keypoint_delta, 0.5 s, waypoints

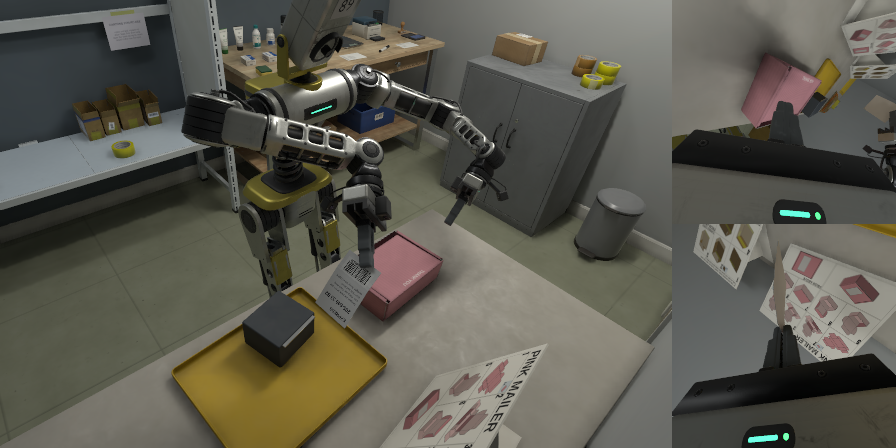R 75 503 530, 2 48 -88, 43 79 44, 1. L 334 684 890, -52 65 -56, -25 -74 -62, 0. Base. Camera 1684, 3 62 78, 100 -4 0

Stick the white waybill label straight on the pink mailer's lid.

R488518556616482521604492530 L500500500 B500500500
